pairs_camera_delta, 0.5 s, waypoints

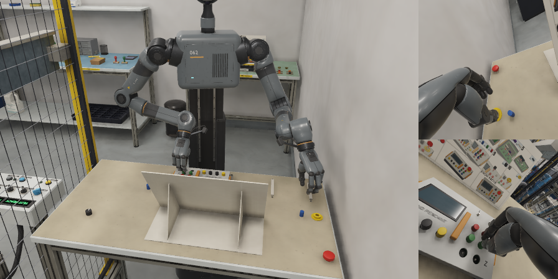R -115 129 1505, 0 89 46, -26 44 -86, 0, tips 17 42 123, 24 53 124, 6 50 124, -13 40 66. L 365 177 1245, 0 89 45, -34 -43 84, 35, tips 17 -21 123, 26 -72 125, 6 -72 125, -13 -40 66. Camera 863, 0 -89 -45

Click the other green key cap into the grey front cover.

R: position x=+0 y=+6 z=+2 grip=+1 thumb thumb_x=+5 thumb_y=+33 thumb_z=-18 index index_x=-1 index_y=-17 index_z=-8 middle middle_x=+0 middle_y=-15 middle_z=-10 ring ring_x=+0 ring_y=+0 ring_z=-5 | L: position x=+0 y=+0 z=+0 grip=-1 thumb thumb_x=+0 thumb_y=+0 thumb_z=+0 index index_x=+0 index_y=+0 index_z=+0 middle middle_x=+0 middle_y=+1 middle_z=+0 ring ring_x=+0 ring_y=+0 ring_z=+0
